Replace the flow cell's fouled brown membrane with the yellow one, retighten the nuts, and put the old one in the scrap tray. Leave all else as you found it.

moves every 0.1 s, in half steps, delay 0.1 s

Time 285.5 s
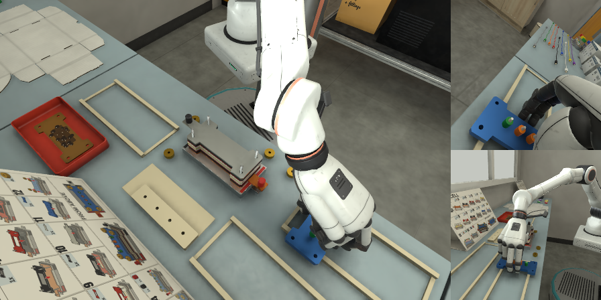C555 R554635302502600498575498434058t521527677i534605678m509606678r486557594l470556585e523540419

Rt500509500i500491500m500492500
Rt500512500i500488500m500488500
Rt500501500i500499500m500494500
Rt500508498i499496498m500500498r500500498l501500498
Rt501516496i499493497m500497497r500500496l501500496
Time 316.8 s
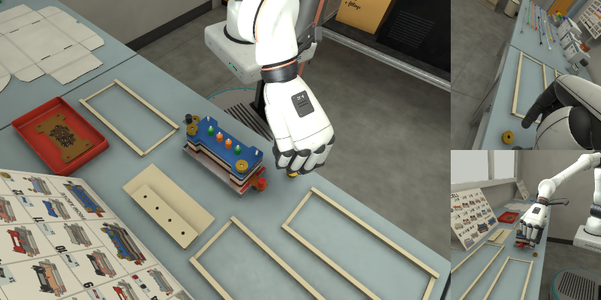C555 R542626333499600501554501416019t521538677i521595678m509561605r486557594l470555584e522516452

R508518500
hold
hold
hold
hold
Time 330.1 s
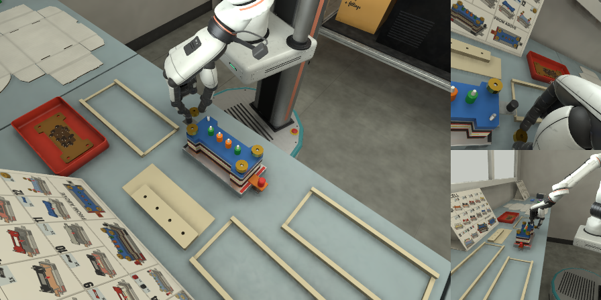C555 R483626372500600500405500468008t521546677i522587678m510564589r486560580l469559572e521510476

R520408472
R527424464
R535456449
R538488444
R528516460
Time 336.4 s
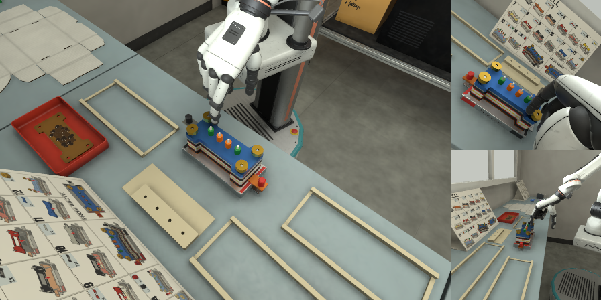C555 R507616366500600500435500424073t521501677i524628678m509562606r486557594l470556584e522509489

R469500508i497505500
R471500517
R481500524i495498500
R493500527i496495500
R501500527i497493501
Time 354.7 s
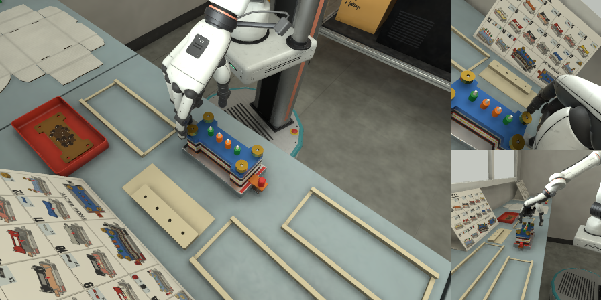C555 R490617356499600500434500425075t521501677i521632678m509562606r486557594l470556584e521510477

R504456501
R512452495
R539460478
R569474461
R589488448
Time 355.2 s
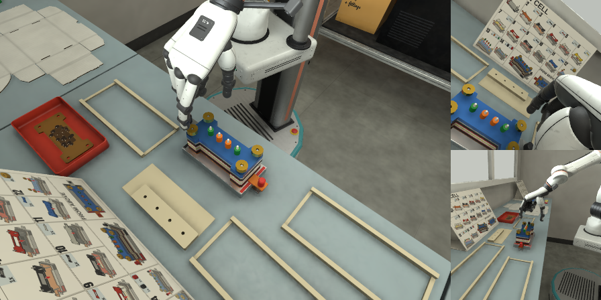C555 R495607354500600499434499425075t521501677i521632678m509562606r486557594l470556584e522510480

R599496442
R599502440
R591506448
R576516459
R554526471
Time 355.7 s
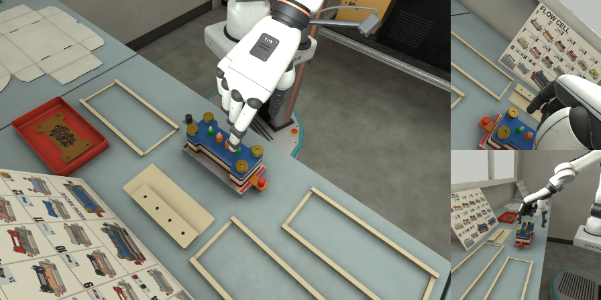C555 R520606338499600500434499425075t521501677i521632678m509562606r486557594l470556584e525512464

R529532485
R509532496
R499532502
R498528501
R499516502
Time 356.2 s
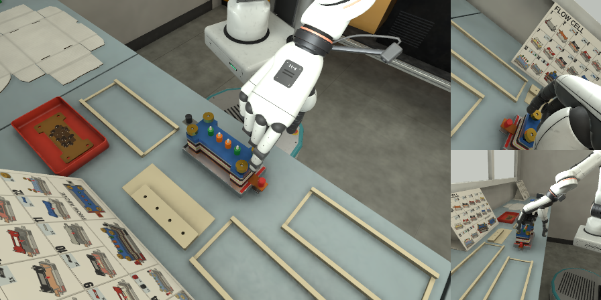C555 R528614334499600500434500425075t521501677i521632678m509562606r486557594l470556584e528515457

hold
hold
hold
R486498498
R472498496
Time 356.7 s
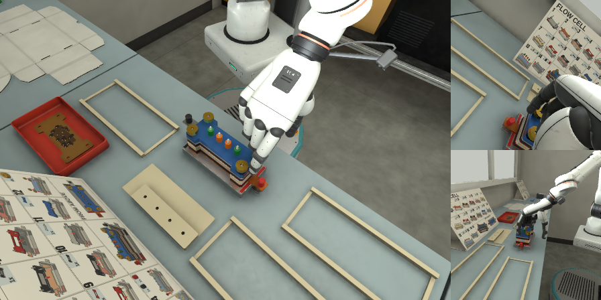C555 R529617334499600500434499425075t521501677i521632678m509562606r486557594l470556584e528515457

R468498497
R466498501
R467500508i497504499
R471502515
R479500523i496497500
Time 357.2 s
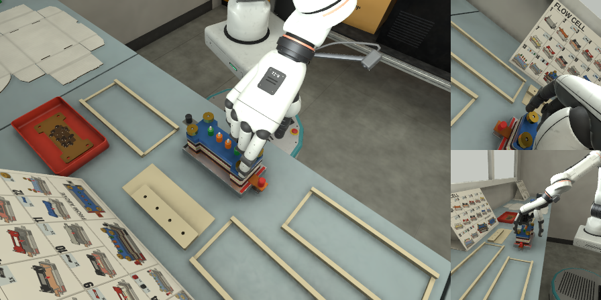C555 R522616332500600500436500423076t521501677i524635678m509562606r486557594l470556584e526514457

R493498527i497495501
R503498528i498494501
R512498524i499493501
R521498520i500491502
R525500513i502490502
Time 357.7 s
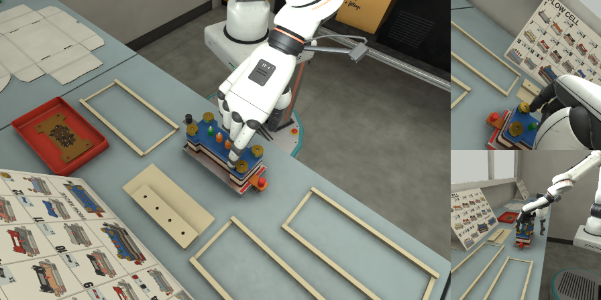C555 R519617338500600499434499425077t521501677i518637677m509562606r486557594l470556584e525513462

R529500502i504490502
R527500493i505494501
R522500481
R516500473i506502500
R501498475i504507500
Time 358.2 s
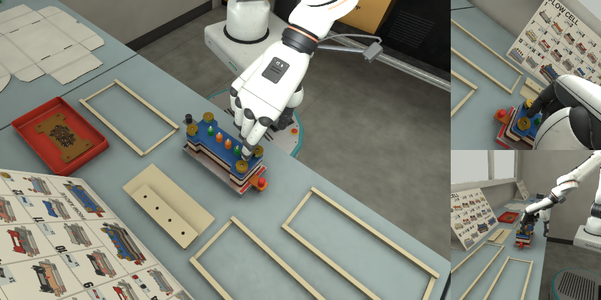C555 R525617338499600499433499426070t521501677i520622679m509562606r486557594l470556584e527513460

R487498478i503511499
R478498482i502515499
R472500490i499518498
R468500502i497518498
R472498513i495512498
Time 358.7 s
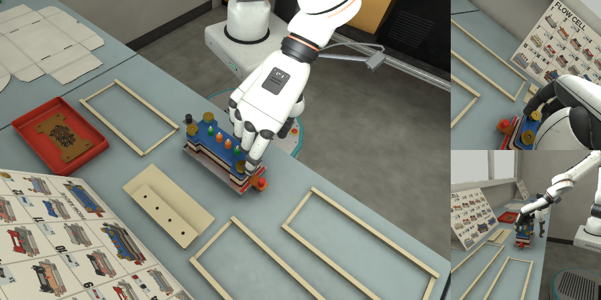C555 R523617332499600500435500424073t522501677i527628679m509562606r486557594l470556584e527515456

R480498519i497504499
R492498523i497500499
R501498525i498494501
R510498524i499492501
R519500520i500490502
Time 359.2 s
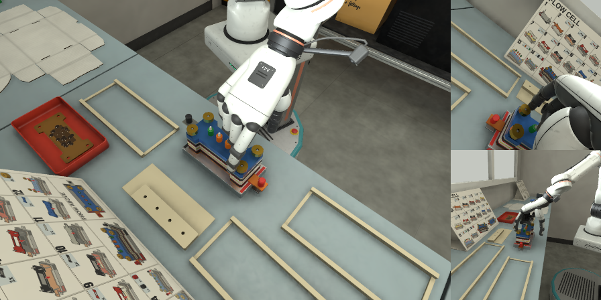C555 R519617337500600500434499424079t521501677i521641676m509562606r486557594l470556584e525513461

R525500513i501488502
R529500502i503486503
R529498491i505487503
R522498481i506493502
R519500470i507496501
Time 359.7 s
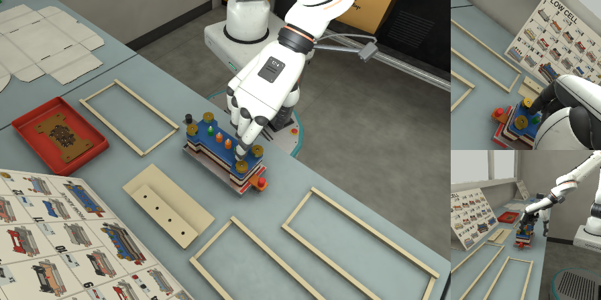C555 R523617340499600500432499427073t521501677i517629678m509562606r486557594l470556584e527513462

R504502470i506505500
R487500478i503508499
R478500483i502513499
R472500490i500515499
R471498500i500515498
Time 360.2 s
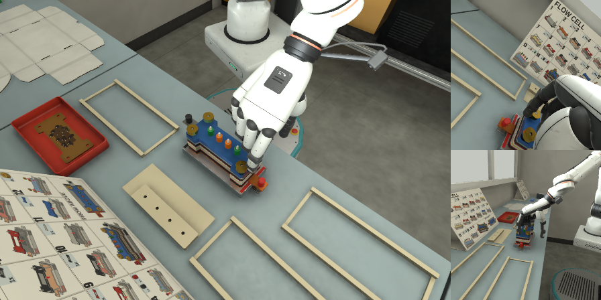C555 R525617333499600500435500424069t522501677i526621679m509562606r486557594l470556584e527515457

R470498512i497514498
R478498521i496506498
R489498524i496501500
R501498525i496498500
R510500525i495494501
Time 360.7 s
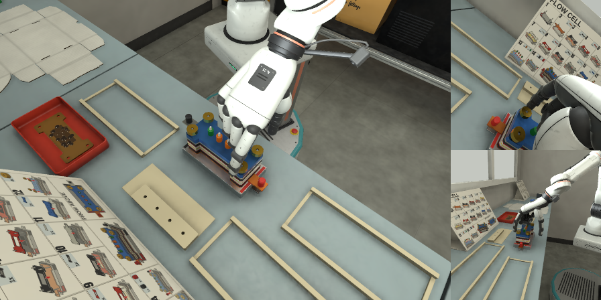C555 R519617336500600500435500424079t521501677i525641677m509562606r486557594l470556584e525514460

R519500520i496491501
R525498513i498488502
R526498503i502486503
R529498491i505485503
R526498482
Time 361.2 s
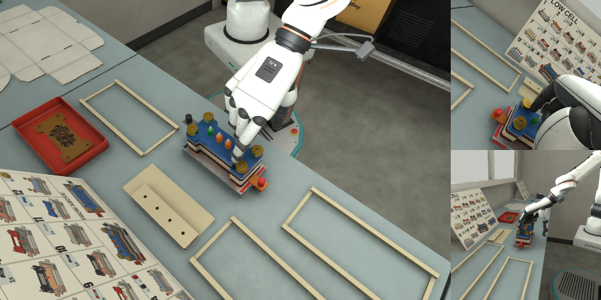C555 R522617340499600499433499426077t521501677i516636677m509562606r486557594l470556584e526513462

R524500471i506490502
R519500462i507490502
R512500456i507492502
R504502455i508496502
R497504458i508502501
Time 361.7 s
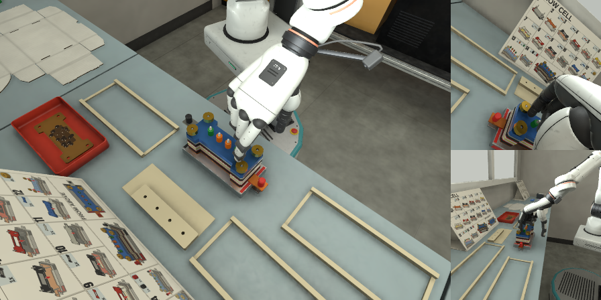C555 R522616337498600500427498432070t521501677i517623678m509562606r486557594l470556584e527515457

R489504466i508510501
R484504475i508518500
R491504479i508526500
Ri510519498
Ri501505499
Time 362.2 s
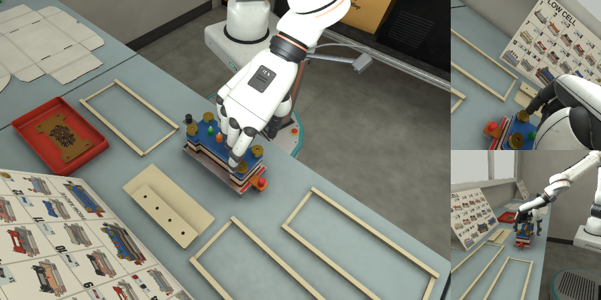C555 R518617332499600500432499427074t522501677i525631679m509562606r486557594l470556584e526515456

Ri496498500
Ri494495500
hold
R497500503i498498500
hold
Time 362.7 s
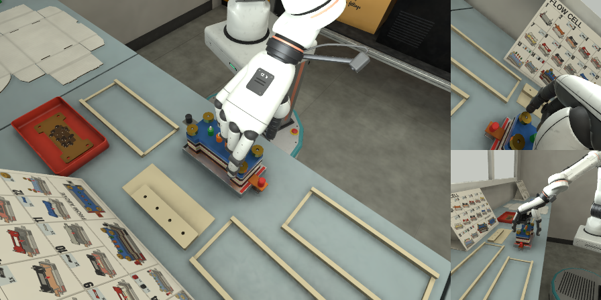C555 R518617332499600500434500425075t521501677i522632678m509562606r486557594l470556584e526515456

hold
hold
R499486502
R499472502
R509460506
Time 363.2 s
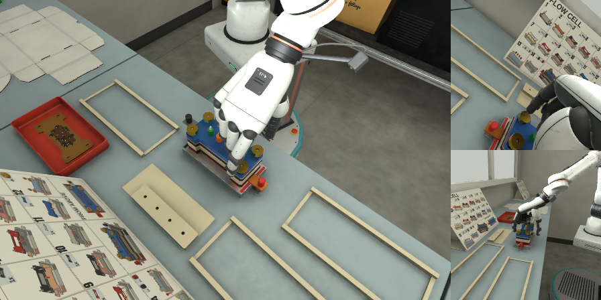C555 R517616332500600500434500425075t521501677i522632678m509562606r486557594l470556584e525515457

R521458514
R548466528
R571482542
R577500546
R564516538
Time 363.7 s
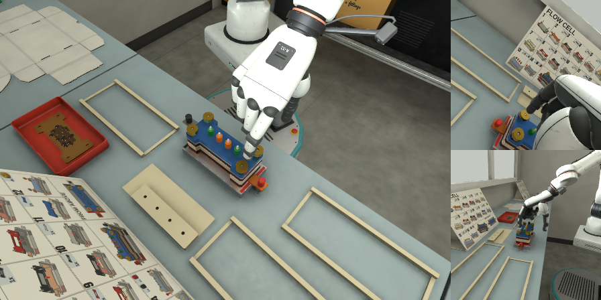C555 R527607338499600499434499425075t521501677i522632678m509562606r486557594l470556584e527512464

R541530526
R515534512
R503532505
R499524502
R499514502
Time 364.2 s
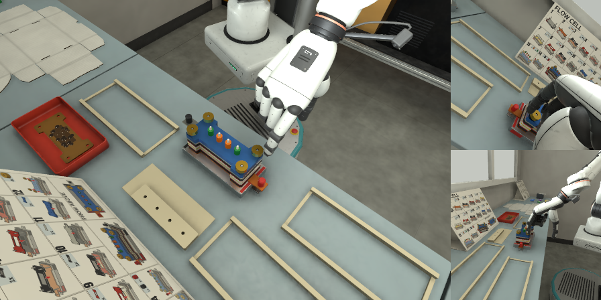C555 R537615344499600500434499425075t521501677i522632678m509562606r486557594l470556584e529512465

hold
hold
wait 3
R500498500
hold
R500498500
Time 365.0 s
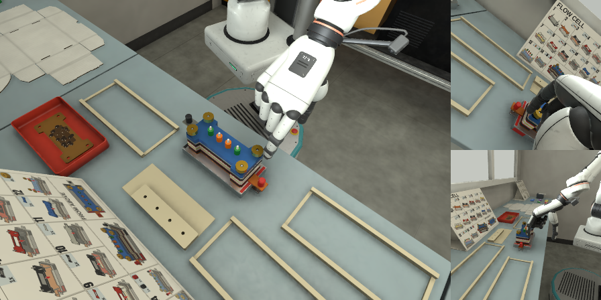C555 R537616343499600500434499425075t521501677i522632678m509562606r486557594l470556584e529513464

hold
hold
R487500501
R475500499
R469500498
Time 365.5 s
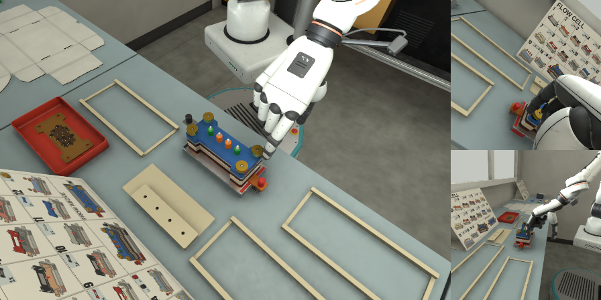C555 R535617343499600500434499424074t521501677i522631678m509562606r486557594l470556584e529513464

R466500501
R467500508i497505499
R469500516
R477500523
R491500526i496495500
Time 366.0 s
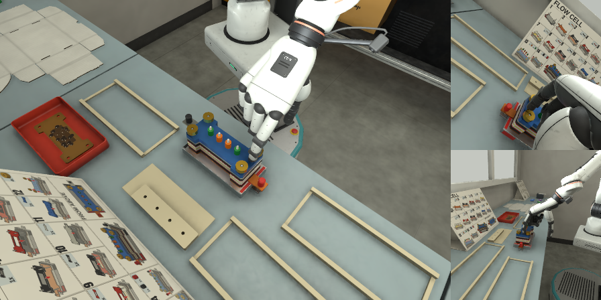C555 R528616344500600500435500424078t521501677i523638677m509562606r486557594l470556584e527512465

R503500528i497493501
R512500526i498491501
R519498520i500490502
R525498513i502489502
R529500502i504490502
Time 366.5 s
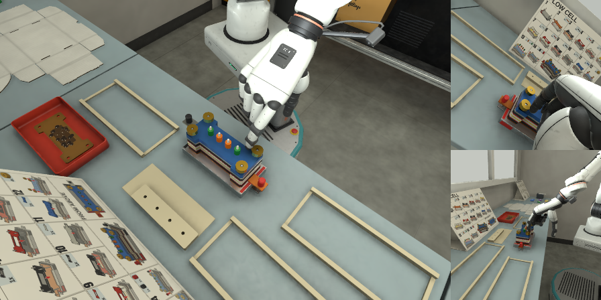C555 R529617349499600499434499425076t521501677i516634677m509562606r486557594l470556584e526511470

R527500491i505494501
R522500481
R509500475i505503500
R496500476i503505500
R487498478i502509500
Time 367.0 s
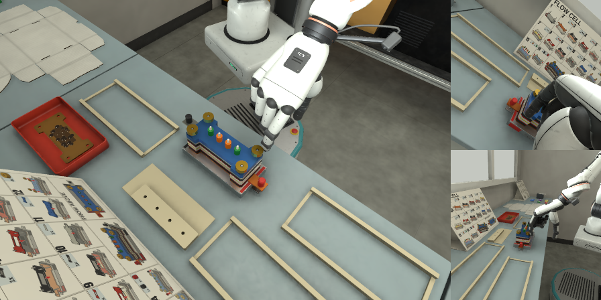C555 R535617346499600500434499425069t521501677i522620679m509562606r486557594l470556584e528512466

R479498484i501514499
R472500490i499516498
R468500502i499517498
R468500512i495516497
R478498521i494506498
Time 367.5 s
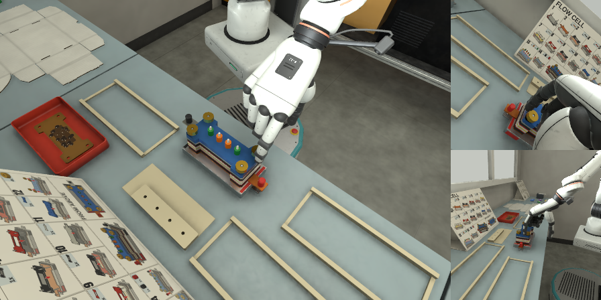C555 R530617343500600500436500424077t522501677i526638678m509562606r486557594l470556584e527512464

R491500525i496500499
R501498525i497497501
R510500524i498494501
R518500517i499491502
R524498511i501488502
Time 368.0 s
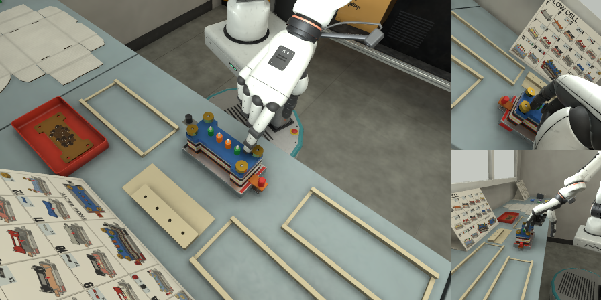C555 R529617349499600499434499425080t521501677i518643675m509562606r486557594l470556584e526511469

R527498501i504486503
R529498491i506485503
R526500480i506488503
R520498472i507490503
R514498464i508491502
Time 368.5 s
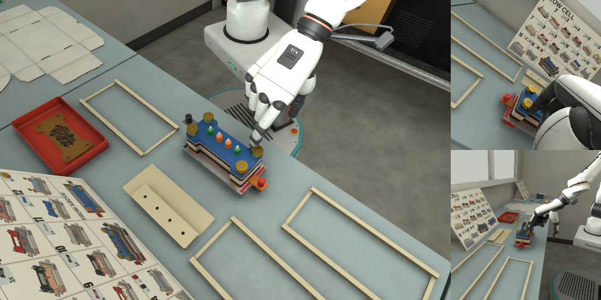C555 R532617349498600500430499429075t521501677i516632677m509562606r486557594l470556584e527512468

R509500461
R504500464i509495501
R500500471i510497502
R498500479i510501501
R497500487i511507501
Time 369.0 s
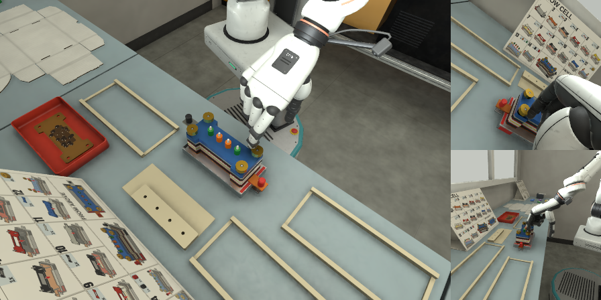C555 R528617346498600500429499430069t521501677i518620679m509562606r486557594l470556584e528512464

R499502498i511510500
R503500511i510502501
R508500525i506497501
R513500527i505493502
R523500523i502487502
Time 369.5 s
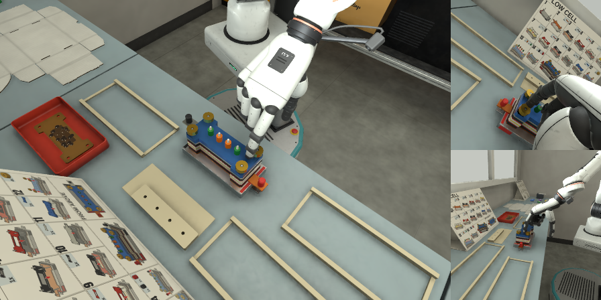C555 R528617347499600499433499426081t522501677i530644677m509562606r486557594l470556584e527512467

R529498516i499480503
R531500507i498473504
R534498499i498466506
R533498492i500460506
R528498487i500455506
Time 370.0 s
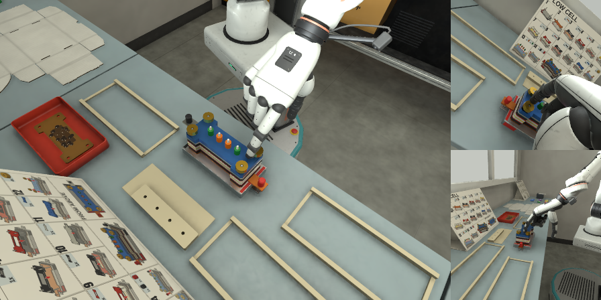C555 R532617347499600499432499426086t521501677i524654673m509562606r486557594l470556584e527511468

R512510487i499456504
R495516482i497467501
R481518485i499476500
R469500485i498514501
R463494498i498524500
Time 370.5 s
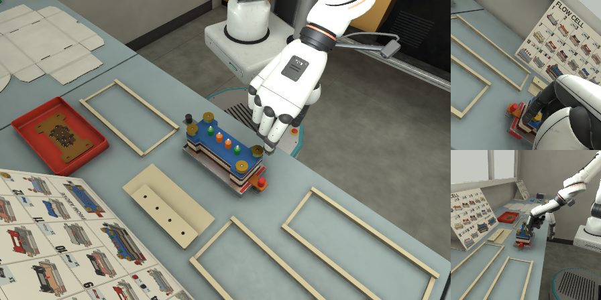C555 R532617342499600500434499425061t522501677i524604678m509562606r486557594l470556584e528513463

R461496506i497531500
R462496508i496536498
R467498506i493542496
Ri490547494
Ri489551492
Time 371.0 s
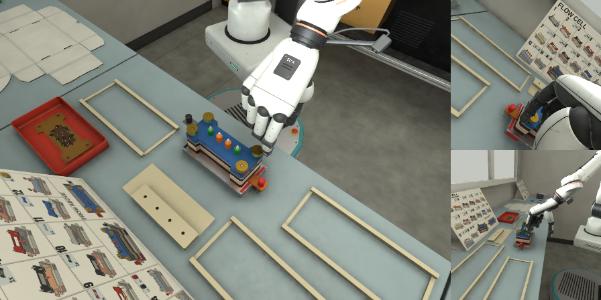C555 R531617342500600500438500422061t522501677i528605680m509562606r486557594l470556584e527512465

Ri487556489
Ri486560486
Ri484560486
Ri483561485
R469498500i483561485
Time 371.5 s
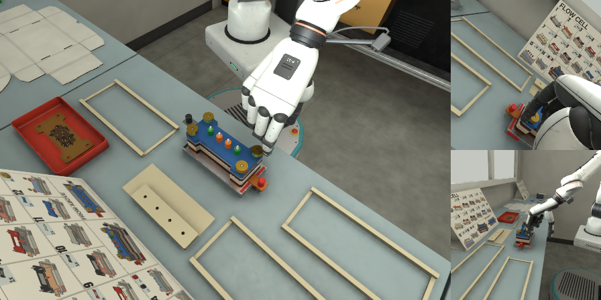C555 R531617342501600500439501421062t522501677i527606680m509562606r486557594l470556584e527512465

R475496501i486556487
R499498504i494509496
R511496497i498507498
R518494497i500503500
R519494499i502499501
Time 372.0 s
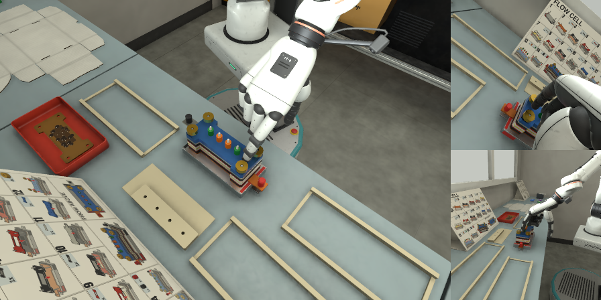C555 R529616343500600500435500424083t521501677i515648674m509562606r486557594l470556584e527512465

R512496501i504493502
Ri505486504
Ri504487503
R499498502i503489503
Ri502489502
